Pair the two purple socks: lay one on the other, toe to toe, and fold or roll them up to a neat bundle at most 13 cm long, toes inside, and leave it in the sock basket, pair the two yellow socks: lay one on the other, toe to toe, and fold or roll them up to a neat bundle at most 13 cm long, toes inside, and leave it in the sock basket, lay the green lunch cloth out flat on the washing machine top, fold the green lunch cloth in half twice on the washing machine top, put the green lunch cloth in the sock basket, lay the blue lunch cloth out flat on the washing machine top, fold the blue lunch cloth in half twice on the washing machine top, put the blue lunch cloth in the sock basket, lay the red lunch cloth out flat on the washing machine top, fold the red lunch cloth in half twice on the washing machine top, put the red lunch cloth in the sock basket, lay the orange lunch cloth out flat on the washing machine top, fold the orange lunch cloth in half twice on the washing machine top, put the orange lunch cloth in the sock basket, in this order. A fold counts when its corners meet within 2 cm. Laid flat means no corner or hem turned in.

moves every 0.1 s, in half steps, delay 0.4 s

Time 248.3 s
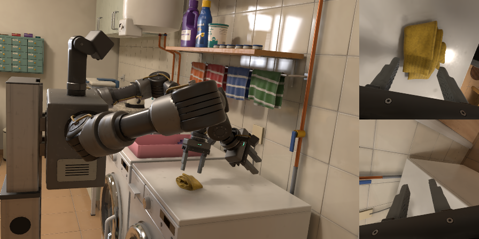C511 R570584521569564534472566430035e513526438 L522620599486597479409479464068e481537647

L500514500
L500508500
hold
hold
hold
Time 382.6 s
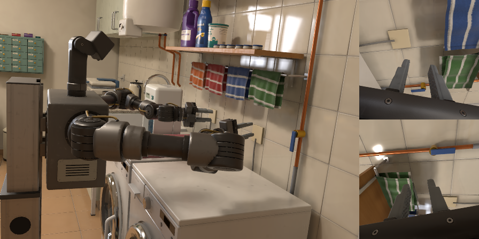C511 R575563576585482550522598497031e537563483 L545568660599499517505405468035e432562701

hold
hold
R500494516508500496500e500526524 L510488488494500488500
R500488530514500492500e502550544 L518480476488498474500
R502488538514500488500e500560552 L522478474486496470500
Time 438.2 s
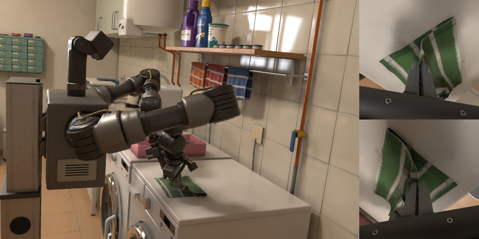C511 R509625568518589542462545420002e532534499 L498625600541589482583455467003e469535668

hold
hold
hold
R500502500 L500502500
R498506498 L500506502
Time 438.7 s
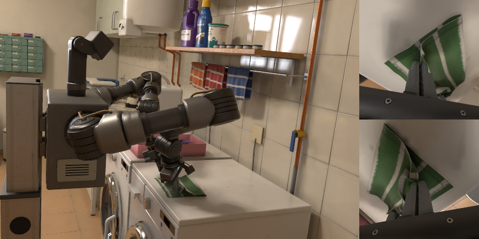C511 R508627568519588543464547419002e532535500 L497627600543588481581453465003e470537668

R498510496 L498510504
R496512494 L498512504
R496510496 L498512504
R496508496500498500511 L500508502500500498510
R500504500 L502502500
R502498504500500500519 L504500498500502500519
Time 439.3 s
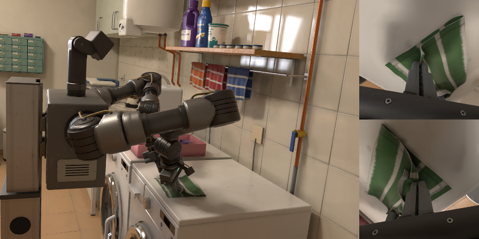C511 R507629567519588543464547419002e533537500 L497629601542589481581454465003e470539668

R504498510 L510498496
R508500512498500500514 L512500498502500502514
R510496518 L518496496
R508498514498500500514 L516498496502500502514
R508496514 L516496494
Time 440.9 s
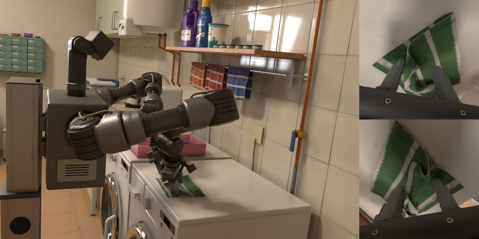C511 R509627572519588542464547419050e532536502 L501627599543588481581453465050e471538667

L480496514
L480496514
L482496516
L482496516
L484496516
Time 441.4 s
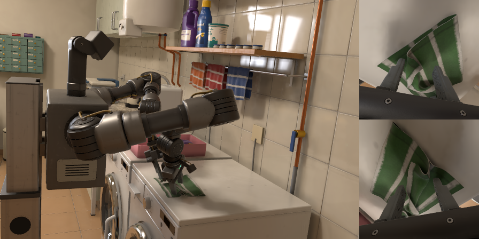C511 R509627572519588542464547419050e532536502 L498626601543588481581453465051e469537669

L486494514
L488492514498498502500
L490490516496496502500
L488486516496494502500e476484518
L488484516496492504500e476470510
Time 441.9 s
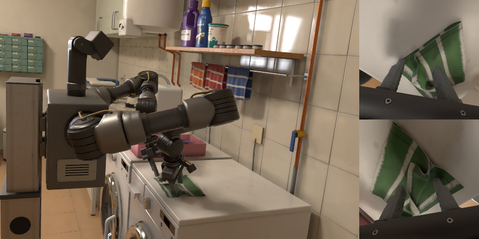C511 R509627572519588542464547419050e532536502 L493625605543588481581453465051e465536674

L490484514494490504500e472458506
L494482514494490506500e470456506
L494482512494490506500e472458506
L496480512494488508500
L500480512492484510500
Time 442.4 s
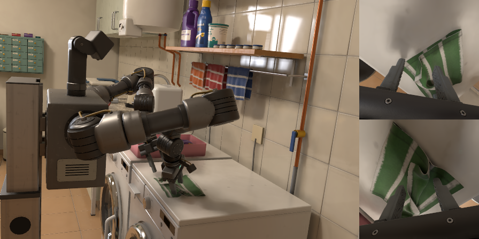C511 R509627572519588542464547419050e532536502 L491622609542589480584454471051e459531677

L506474512492480514500
L510472514490476516500
L514470516490472518500
L516470516488472520500
L518472516488472522500
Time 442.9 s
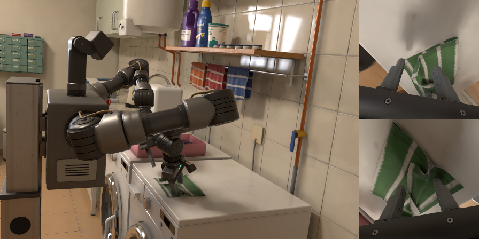C511 R509627572519588542464547419050e532536502 L490617612538590479589458483051e453524679

L518474514488472522500
L516476512490474518500
L514478510492478516500
L510484508494484512500
L508490504496490508500
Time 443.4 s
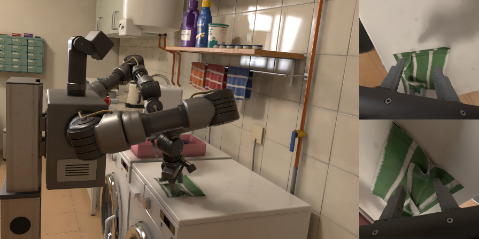C511 R509627572519588542464547419050e532536502 L494609616526594478596476512051e447519680

L504496502
hold
hold
R500498498 L500500498500498502500
R500494494 L500500496498496502500
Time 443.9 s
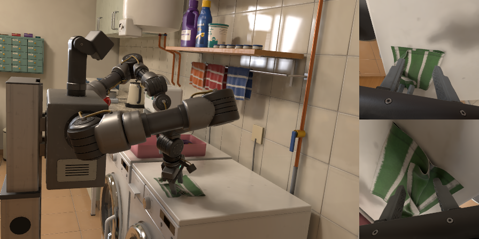C511 R509627572519588542464547419050e532536502 L497606618520595476596486525051e446518680

R500490488 L502502490496492506500e506494492
R498486484 L502502486496490508500e512496488
R500482482 L504502482494488510500e518500484
R500480480 L504504478492486514500
R502480480 L504506476492482516500
R504480480 L504508472490480518500
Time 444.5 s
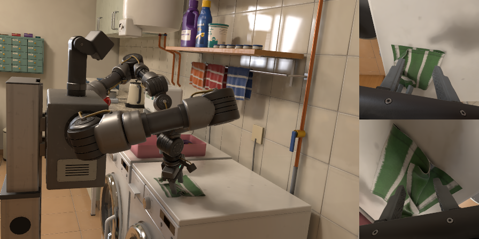C511 R509625570519588542464547419050e532534500 L497606617518595476595489529051e448518679

R508482480500502502500 L506508470490478518500
R510482480500502504500 L506506468488476520500
R514484478500506506500 L506508466488476522500
R516484476500508508500 L508508466488476522500
R518482476498512510500e494484452 L508508464488476522500
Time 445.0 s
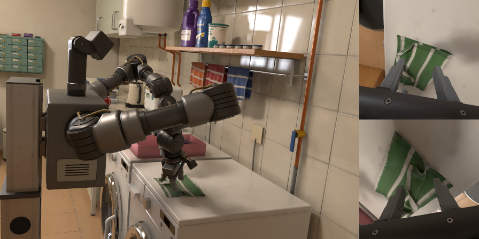C511 R509621565519588543464547419050e531530493 L498607611510595471590504543051e453520676

R520480474498512512500e490484452 L506508464488476522500
R522480474498514514500 L506510464488476522500
R524480472498516516500 L506510466488478520500
R526480472496518518500 L508508466490480520500
R526482472496518518500 L506510468490482518500
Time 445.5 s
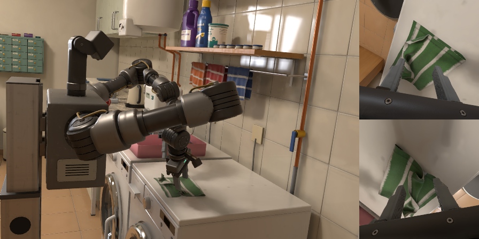C511 R513616560516590541456544422050e530527482 L500609602499593462577525559051e460525673

R526482474498520518500 L504510470490484518500
R524482476498520518500 L504510474492484516500
R524482476498518518500 L504512476494486516500
R524484478496516516500 L504514476496488516500
R520486480498516516500 L502518476496490518500e520518482
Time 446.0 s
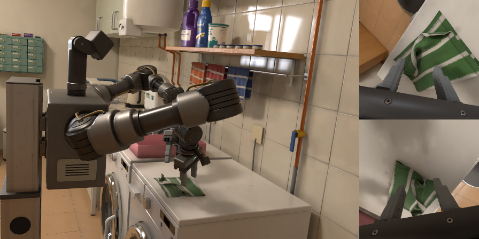C511 R520611552508592537439534429050e527527469 L502612593490588453559543569051e466533671

R518488482498514514500 L502520478498490518500
R516490484498512512500 L502522480500490516500
R514490488498510510500 L500522480502492516500
R510494492498508506500 L500520482502494512500
R506496496 L502520484500496508500
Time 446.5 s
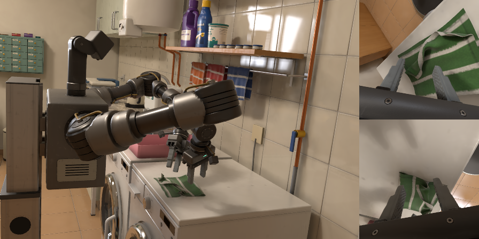C511 R525607547500594535424523439050e525527462 L502615587483584448543554572051e471538667

R502498498500502502500 L502516484
L502516486
L502514486
L502512486
L502510488
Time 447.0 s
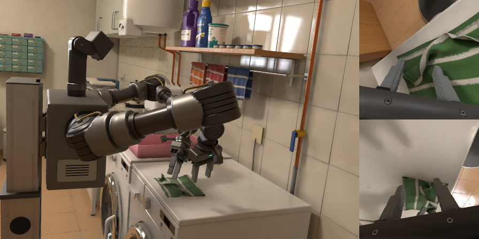C511 R528605544497594534419517444050e525527460 L503621583477582447533558575051e475543663

L500508492
hold
hold
hold
L502500498
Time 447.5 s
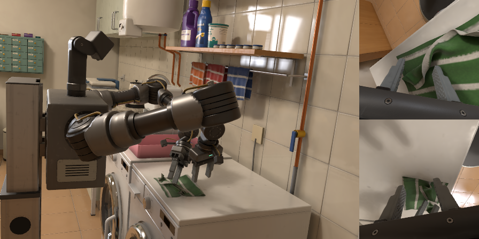C511 R528605544496594534419517444050e525528460 L503624579477582447533558575051e477545660

L502500494
L504500490
L504500486
L506502482
L506502480
L506500480
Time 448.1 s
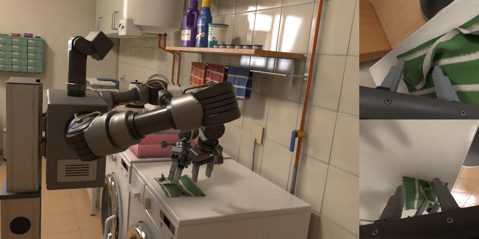C511 R528605544496594534419517444050e525528460 L504624578477582447533558575051e478545660

L506500480
L504500482
L504500482500498500500
L504500482
L504500482
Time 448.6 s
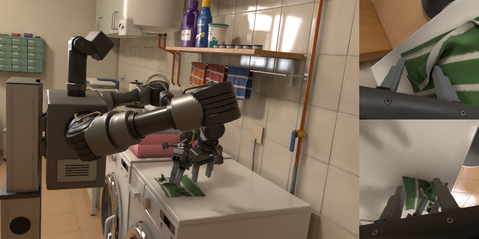C511 R528605544496594534419517444050e525528460 L505625573477582447533558575051e480546656

L502500484
L502500484
L502500484e506494484
L500500484
L498498484
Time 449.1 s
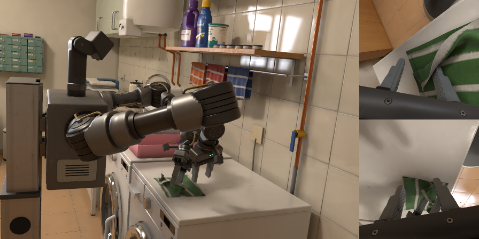C511 R528605544496594534419517444050e525528460 L506625569477582447532558575051e482547652

L496498482
L494498482
L494500482
L492498484
L492498484
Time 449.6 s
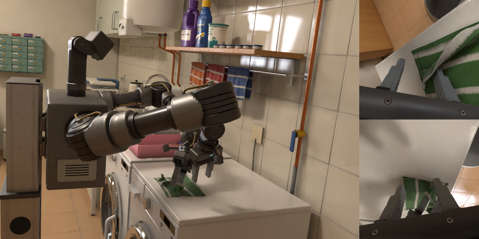C511 R528605544496594534419517444050e525528460 L506624564477582447532558575051e483547649

L494498488
L496498492
hold
hold
L498500500
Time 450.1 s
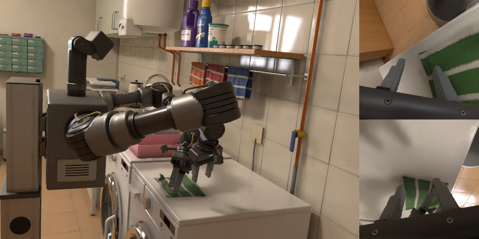C511 R528605544496594534419517444050e525528460 L504624560477582447533558575051e484547647

hold
hold
L502496504
L502492510
L502488518
L500486522
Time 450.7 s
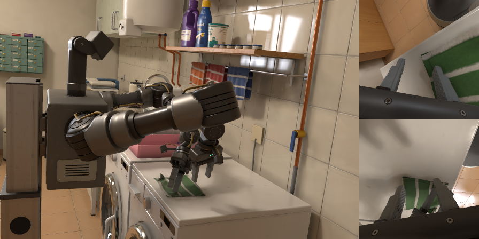C511 R528605544496594534419517444050e525528460 L504624560477582447533558575051e484547647

L500486526
L498490528
L498496530502502498500
L496500530504504496500
L496502532506504492500
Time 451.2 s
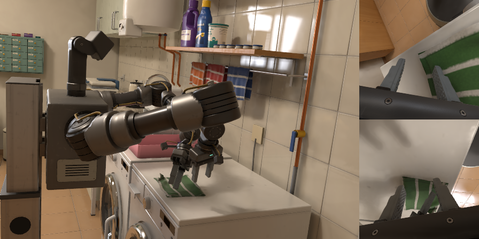C511 R528605544496594534419517444050e525528460 L504622564477582447532558575051e483546649

L494502536508506488500
L494504538510508486500e486472514
L494506540510510484500e486470510
L494506540512510484500
L494506538512510484500
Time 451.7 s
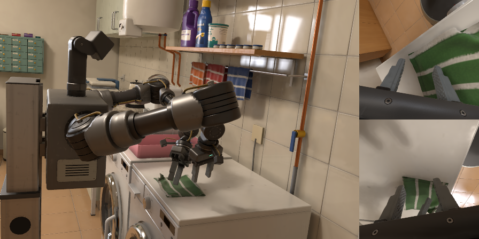C511 R528605544496594534419517444050e525528460 L504621571479584450536554576051e480543654

L492506536512510486500
L492508534512508486500
L490510532512508488500
L488510528512508490500
L484512524512510490500
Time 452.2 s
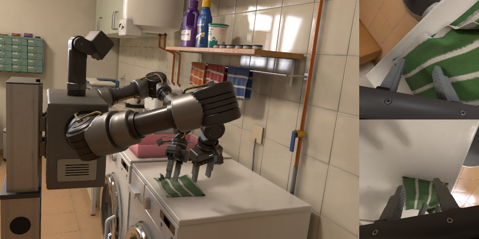C511 R528605544496594534419517444050e525527460 L502623582488591461551540577051e476536658

L482514522512510492500
L482514520510508494500
L482510518508504496500
L482504516
L482500512
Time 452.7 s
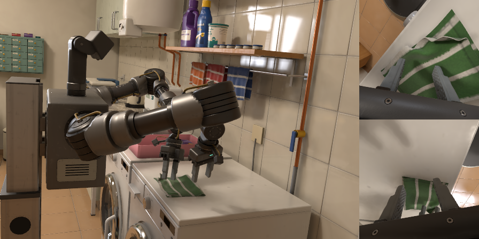C511 R528605544496594534419517444050e525527460 L499626589494595471560527576051e474533659

L480500510
L480500508
L480500508e492494506
L480500506
L480500506
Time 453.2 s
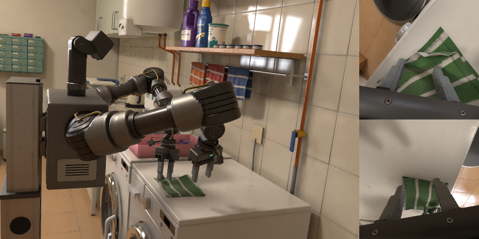C511 R528605544496594534419517444050e525527460 L495627593496597474562523575051e473532660

L480500506
hold
L494500502
hold
hold
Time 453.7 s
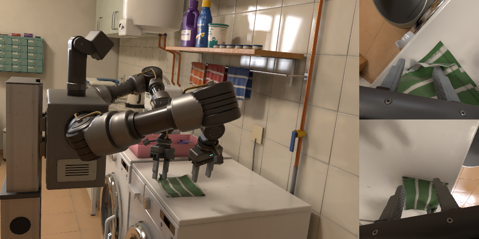C511 R528605544496594534419517444050e525527460 L489627595496597474562523575051e471531664

hold
L492498504
L482498506
L478498508
L478498508
L480496508
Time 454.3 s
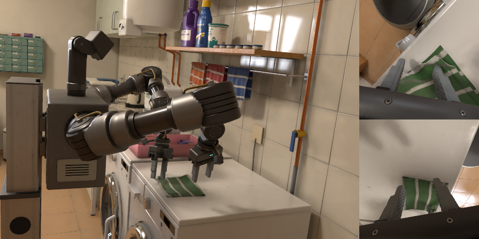C511 R528605544496594534419517444050e525527460 L488627595496597474562523575051e470531664

L484494508
L486490512502504498500
L488486514502506496500
L490482516504510494500
L492478516504512492500
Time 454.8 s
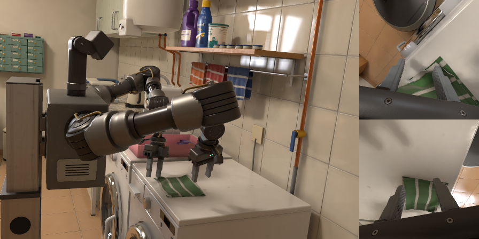C511 R528605544496594534419517444050e525527460 L483626597496597474562523575051e468530667

L492474514506514492500
L494474514506516492500
L500476512506518492500e486470494
L504478512504520492500e484474498
L512478512504524492500
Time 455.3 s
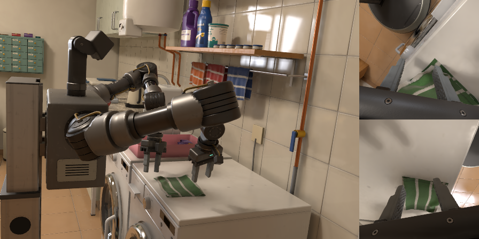C511 R528605544496594534419517444050e525527460 L481621601499597478569517570051e464525669

L518478516504526492500
L524478516504528490500
L528478518504530490500
L532476518504532490500
L534476520504534492500
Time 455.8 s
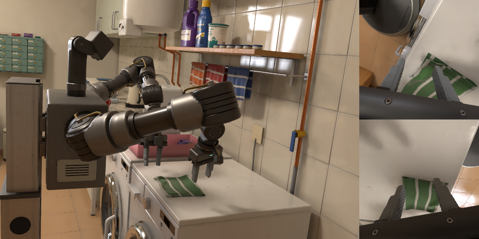C511 R528605544496594534419517444050e525528460 L483616604502598481582509556051e460520669

L536478520504534492500
L538478520504534492500
L538480520504532490500e494484494
L536480520504530490500
L534482518504528492500
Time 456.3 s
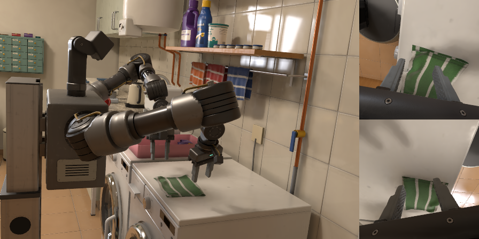C511 R528605544496594534419517444050e525528460 L491610609505598483595500531051e457517670

L532484516504526494500
L528488512504522494500
L522490510502518494500
L516492508502512496500
L510494506500508498500
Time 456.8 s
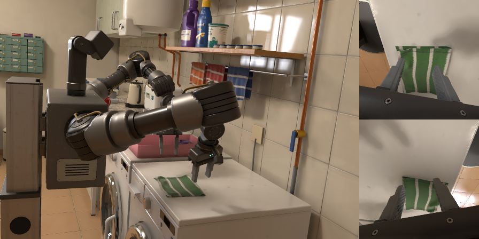C511 R528605544496594534419517444050e525527460 L500605613508599485600493505051e456514669

hold
L502500500
hold
hold
hold
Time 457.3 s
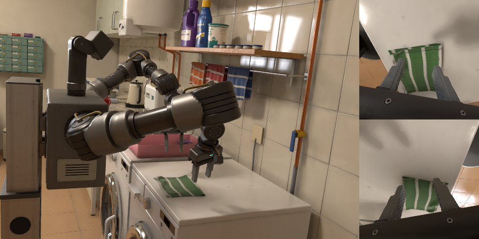C511 R528605544496594534419517444050e525527460 L503603615509598485599490494051e456514668

R498500502500498498500 L502500498500502500500
R494502504498496498500 L504500496500504500500
R490502508498490496500 L508502494502508500500
R488502512496486494500 L510504492502514502500
R484502516496482494500e502484530 L514506488500518502500
R480504520494480492500 L518506484500520502500
R476504524494476490500 L520508484500524502500
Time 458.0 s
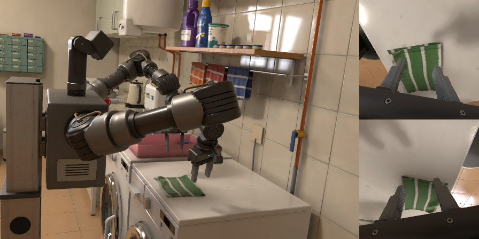C511 R527606545496594533421518441050e525527462 L504604615508598485599490492051e457514667

R474504526494472488500 L522508482502526502500
R472504528494470488500 L524508480502530502500
R472506530492468488500 L524508478502530502500
R470508532492466488500 L526510476500532504500e528500458
R468508534492466488500 L526512476500532504500
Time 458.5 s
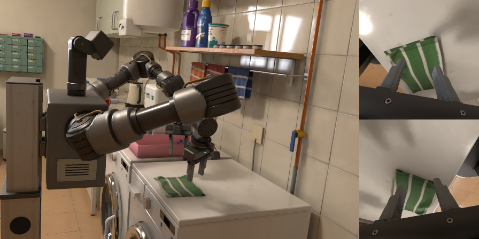C511 R522607551498596528436520426050e526523471 L509605611503599484596493473051e463515662

R466508536492464486500 L526512476500534502500
R468508536492464486500 L524512476502534502500
R468508536490464486500e487480576 L524514478502532502500
R468508534490466488500e483480576 L522514478502530502500
R470508534490466488500 L520514480500528502500
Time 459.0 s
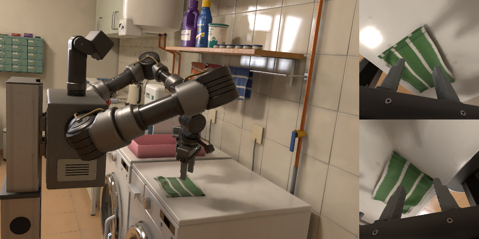C511 R514609559501598521462520410050e526519488 L515608605496599485585495447051e470515651

R472508534492468490500 L518512480500528502500
R472510534492470490500 L516514482500526502500
R474512532492472492500 L514516482500524502500
R478512528492474492500 L510518484500520502500
R480512526492476494500 L508520484500520502500
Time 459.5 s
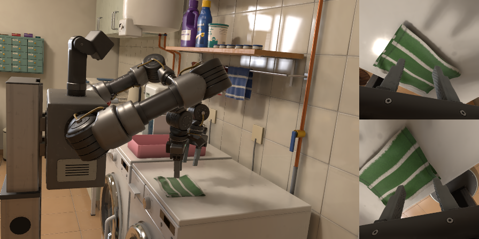C511 R507611568507599514493514401050e523515506 L521611599490599488567498426051e476518639

R482518526492478496500 L506524486502518500500
R482524526492480496500 L506530484500520500500
R484532526494480498500 L508532486500518500500
R484536526494480498500 L508532486500518502500
R484540524494482498500 L506528488500516502500
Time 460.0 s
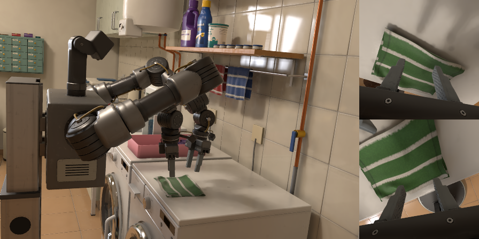C511 R501614575510599509516507402050e519515521 L523616595486599491552499415051e480521631

R486538522496484498500e488520544 L504526490500514500500e514526486
R490530516498488498500 L502520492500510500500
R494520510498492498500 L502514496
R496510504 L500508498500502500500
R498504502500498500500
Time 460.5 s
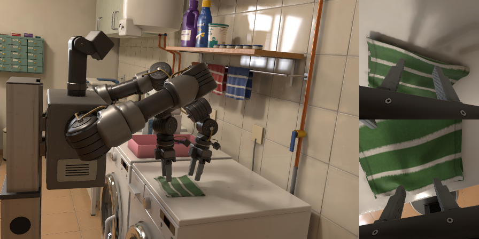C511 R497623581511599505532501405050e516521533 L525624592484598493539500408051e484526625

hold
R500498500 L500498500
hold
hold
R500502500 L498502500
R500504500 L498504500
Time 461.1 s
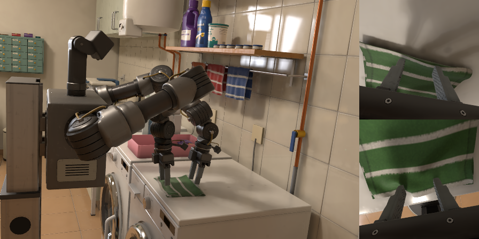C511 R496626583511599504536500407050e515523536 L525626591484598493536500407051e485528625

R500508500 L498508500
R500510500500500500503 L496510498500500500503
R500512500 L496512498
R498512500 L496512498e504514504
R498512500 L496512498e504514506
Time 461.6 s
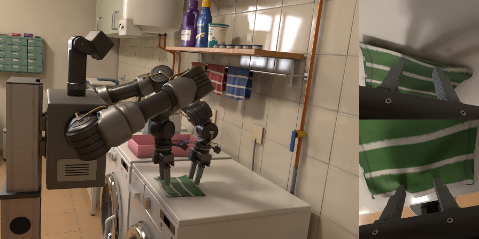C511 R497626583511599504536500407050e515523536 L525626591484598493537500407051e485528625

R500512500 L496512498
R500508500 L496508500
R500506500 L498506500
hold
hold
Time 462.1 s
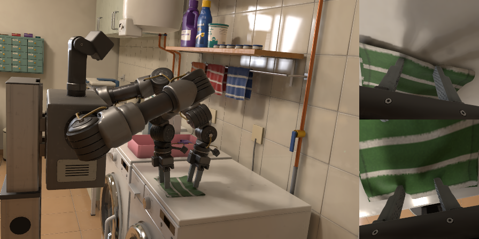C511 R496629583511599504536500407053e516525537 L524629591484598493537500407054e485531626

R500502500500500500493 L500502500500500500493
hold
hold
R500502498498500500504
hold
hold
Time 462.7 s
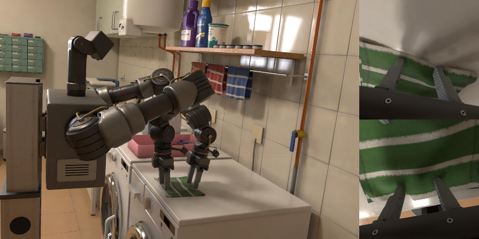C511 R497630583511599505536500407053e516526537 L524630591484598493537500407047e486532626

R500502500500500500500
R500502500500500500494 L500500498500500500496
hold
L500500500500500500496
hold
R500502500500500500495 L500500500500500500493
